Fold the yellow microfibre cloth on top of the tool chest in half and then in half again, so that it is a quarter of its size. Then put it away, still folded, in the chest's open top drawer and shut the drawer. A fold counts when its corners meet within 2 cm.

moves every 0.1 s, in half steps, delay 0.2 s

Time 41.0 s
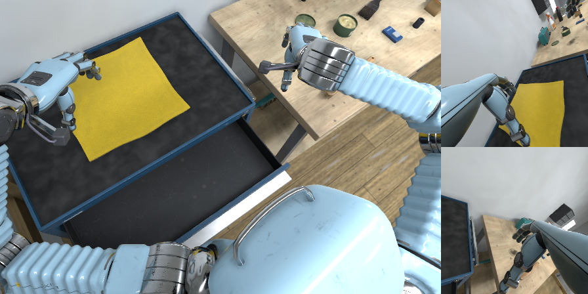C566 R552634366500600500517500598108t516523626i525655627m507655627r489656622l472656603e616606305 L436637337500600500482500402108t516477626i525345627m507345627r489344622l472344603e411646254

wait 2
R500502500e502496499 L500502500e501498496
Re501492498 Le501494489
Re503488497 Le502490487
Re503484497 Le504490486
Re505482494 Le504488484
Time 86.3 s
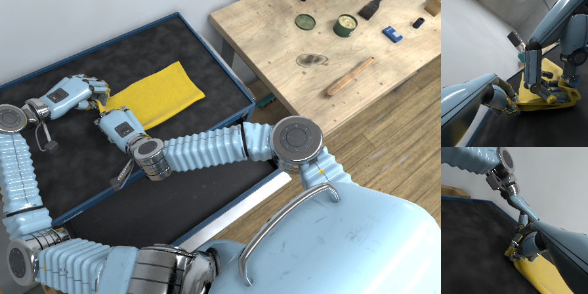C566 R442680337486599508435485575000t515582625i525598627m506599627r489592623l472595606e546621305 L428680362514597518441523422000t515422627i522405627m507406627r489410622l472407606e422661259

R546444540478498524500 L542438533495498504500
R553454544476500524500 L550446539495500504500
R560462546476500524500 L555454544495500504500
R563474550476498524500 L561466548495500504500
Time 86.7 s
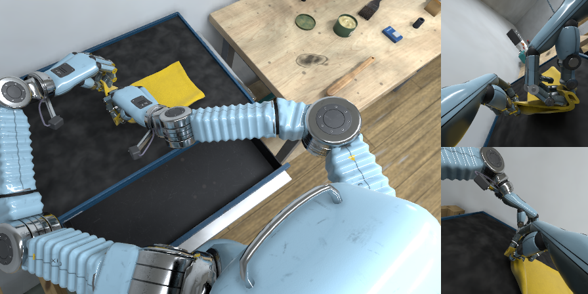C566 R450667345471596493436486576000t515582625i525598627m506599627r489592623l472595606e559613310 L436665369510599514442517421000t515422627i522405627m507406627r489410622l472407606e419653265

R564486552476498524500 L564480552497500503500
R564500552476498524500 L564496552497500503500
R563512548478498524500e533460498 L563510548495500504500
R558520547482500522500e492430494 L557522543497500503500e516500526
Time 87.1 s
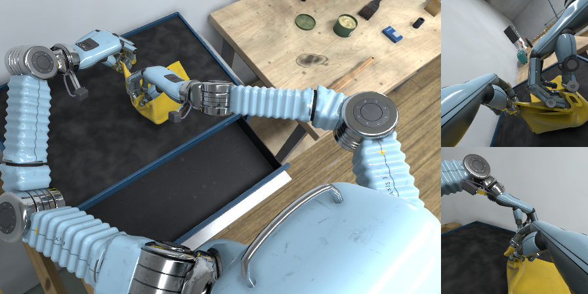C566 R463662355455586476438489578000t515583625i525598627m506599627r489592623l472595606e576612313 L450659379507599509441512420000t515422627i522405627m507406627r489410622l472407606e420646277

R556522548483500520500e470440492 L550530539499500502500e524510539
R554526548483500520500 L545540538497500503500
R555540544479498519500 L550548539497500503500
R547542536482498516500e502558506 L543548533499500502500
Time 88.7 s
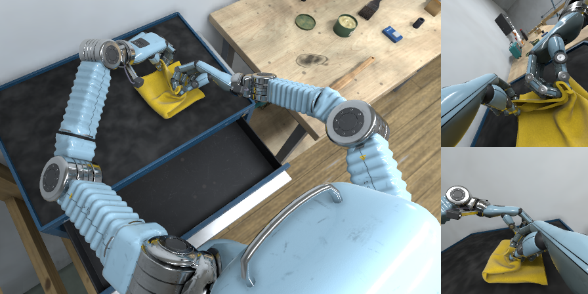C566 R485677373432557454440492579000t515583625i525598627m506599627r489592623l472595606e576618313 L470678396502600503440504420000t515422627i522405627m507406627r489410622l472407606e434651295

hold
R488484489503500497500 L491484492
R474470477508500491500 L482466482
R462458466513502488500 L471456473502500499500
R455454457516502485500 L462452470503500497500
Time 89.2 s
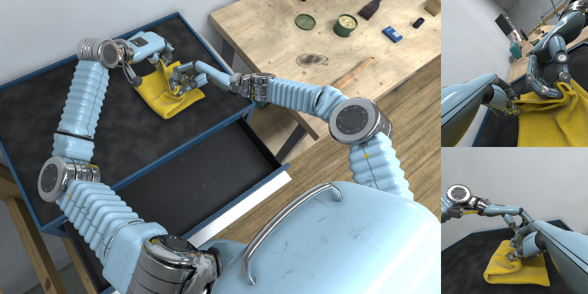C566 R484675372433559455440492579000t515583625i525598627m506599627r489592623l472595606e577616313 L469676395502600503440504420000t515422627i522405627m507406627r489410622l472407606e433651294

R451456455518502482500 L456454465503500497500
R447462451519500480500 L452460460503500497500
R445468450518500478500 L448466460505500496500
R444468452519500480500 L448470460505500496500
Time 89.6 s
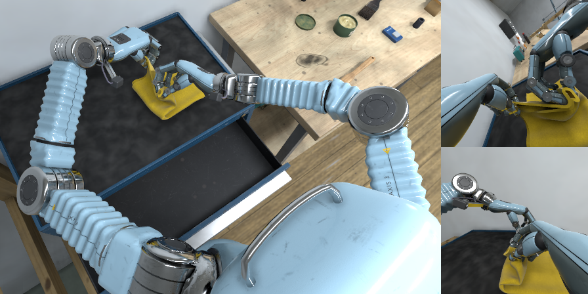C566 R473666363441573465440490579000t515583625i525598627m506599627r489592623l472595606e580607313 L460666388504600506441507420000t515422627i522405627m507406627r489410622l472407606e427647288

R455472462516500485500 L458476467
R471482473512500490500 L473484479501500498500
R496496495502500499500 L498494499500500500500
R519508513494498506500 L520502517
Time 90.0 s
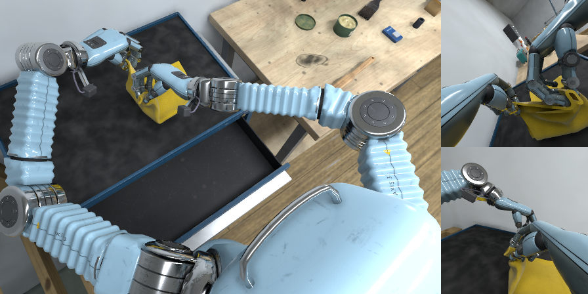C566 R463660355452584476439488578000t515583625i525598627m506600628r489592623l472595606e579611314 L450660380506599509441511420000t515422627i522405627m507406627r489410622l472407606e421645279

R537520526487498512500 L540508534497500503500
R545528532484498517500 L552516540495500504500
R548536535483498520500 L555524542495500504500
R547536536481500520500 L550530541497500503500
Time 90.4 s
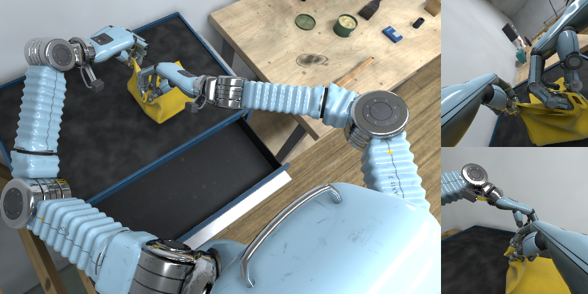C566 R467663358448580471439489578000t515583625i525598627m506600628r489592623l472595606e581611314 L456661385505600507441509420000t515422627i522405627m507406627r489410622l472407606e422645282

R544536535481500520500 L545538538499498502500
R541536531481498519500 L542544535499498502500
R536534522485496513500 L533542527499500502500
R526530515488498510500 L524536518
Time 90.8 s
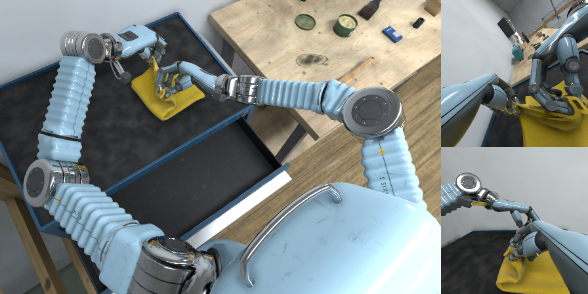C566 R477670366436566461440490580000t515583625i525598627m506600627r489592623l472595606e578607313 L467669393503600504441505420000t515422627i522405627m507407627r489410622l472407606e429647292

R517526509492500509500 L514528510501500502500
R512518505494498506500 L506520506
R506510500 L503510503
L500504500500498500500
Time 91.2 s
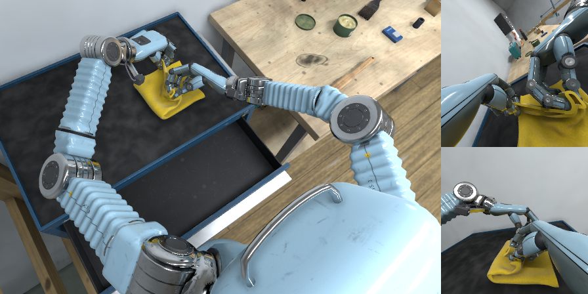C566 R482675370432558456440491580000t515583625i525598627m506600627r489592623l472595606e576614313 L471677396501600502440503420000t515422627i522405627m507407627r489410622l472407606e434650296

hold
hold
R505498494t503519491 L504498505t504475489
R508496491t502512494i499490497m500494498r500503500l500503500 L508496512t503481492i500513496m499504498r500497500l500497500
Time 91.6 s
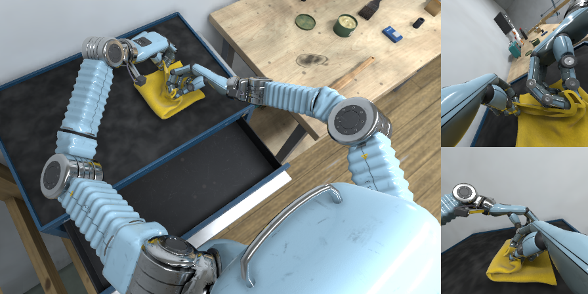C566 R482676370432557455440491580000t515583625i525598627m506600627r489592623l472595606e576615313 L471678396501600502441503420000t515422627i522405627m507407627r489410622l472407606e434651296

R514494491t501492502i500507500m500508500r500512501l499516501 L509492514t502498499i502494500m500491500r500488501l500487502
R520492496t501483502i500517500m500515500r500519500l500517501 L506488513t501514501i502481501m500484501r500475500l499478500
R527488506t501481502i499518500m500515500l500518499 L503484510t502514500i501478500m500478500l500480499
R534482521t500489502i500503500m500501500r500504499l501502499e519498500 L502482501t501510501i501494500m500495500r500498499l500498498
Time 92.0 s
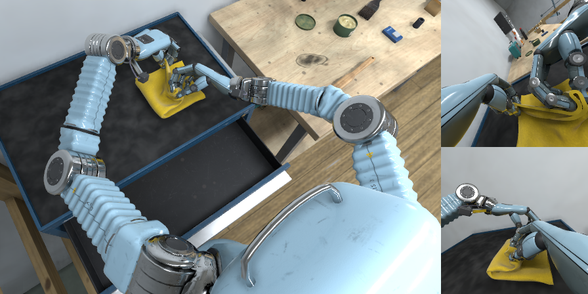C566 R485675370432558455440491580007t516580626i525602627m506605628r489600623l472605607e578614314 L473677399501600502441503420005t515423627i524401627m506402627r489402623l472398608e435650298

R535478527t500489501i500506500m500506500r500510499l500509499e519500500 L502472499t500508500i501494500m500492500r500495500l501493499
R537476526t500490501i500510500m500510500r500515500l501511499e508490500 L501464498502502499500t500511501i500489500m500488500r500487500l500486500
R546466534499502498500t501494499e502478501 L494464479505506496500t500506499r500485500
R557462543499504496500t500495499l500507500 L483470453506512492500t500506499
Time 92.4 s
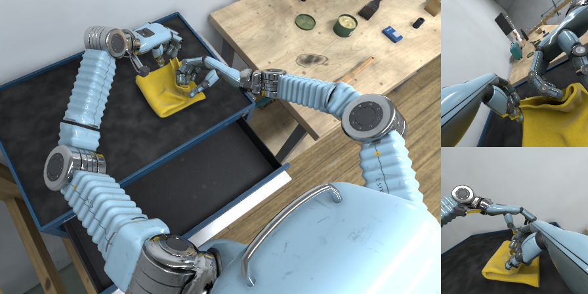C566 R492671374432557454440492579039t516560630i525615628m506616628r489615623l472618607e582613314 L474672400501600503441503420037t516439629i525386628m507386627r489387623l472384606e436648300

R563464548496510489500t500497499 L473482433510518491500t500503499
R563470550493516483500e513462494 L468494424511522488500
R566472551492518481500l500501500e506464494 L465500421511522488500
R568472552494518479500 L466502425511520488500
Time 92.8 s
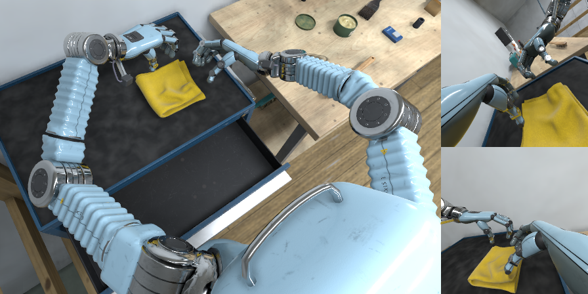C566 R505664384433560457444497583054t516554628i525624627m506624627r489625623l472628606e583607313 L470666389508599509433512427055t516447628i525375627m507376627r489375622l472372606e430649292

R568470552494518479500e499474496 L472516435509518489500
R563474550494518481500 L478534450506514492500
R556478546495514483500 L489544472501508496500
R544482535496512487500 L496548489
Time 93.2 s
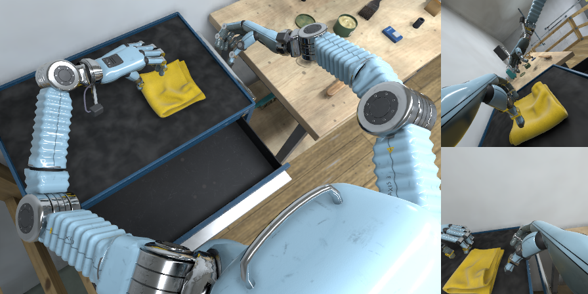C566 R520658396437568462457510590054t516554628i525624627m506624627r489625623l472628606e584601312 L463668374517597516425524438055t516447628i525375627m507375627r489375622l472372606e425655277

R530486524497508490500 L499540496
R522490516500506494500 L501528498
R511496509501504496500 L502514499
hold
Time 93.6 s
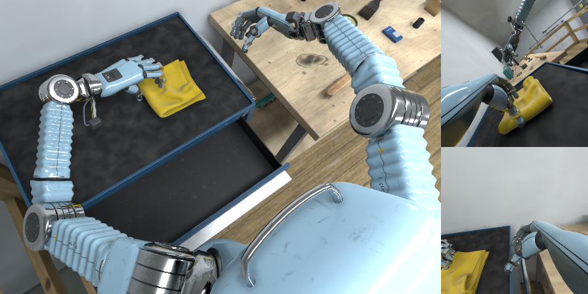C566 R529654403440572465465516592054t516554628i525624627m506624627r489625623l472628606e581602313 L462677372519597516424525440055t516447628i525375627m507375627r489375622l472372606e426660273

hold
R501500498
hold
hold
